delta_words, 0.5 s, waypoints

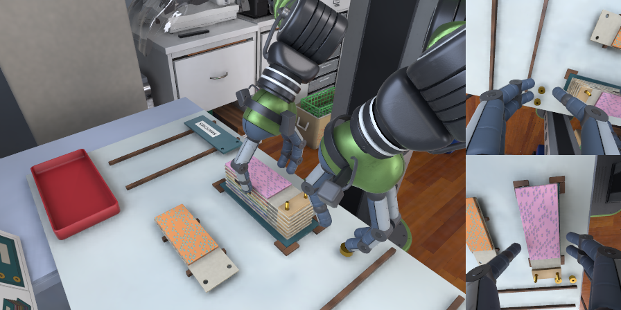R 48 357 423, 0 100 0, 81 0 59, 71, tips 0 -45 146, 12 44 147, -12 44 146. L 130 329 280, 0 100 0, -72 0 69, 28, tips 0 23 145, 12 -22 146, -12 -22 146. Base. Camera 446, -2 60 80, 100 3 0

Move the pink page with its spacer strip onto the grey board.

R left 1 down 11 away 1 ccw 1 open 1t500500500i500500500m500500500 L left 1 open 1t500500500i500501500m500500500 B500500500
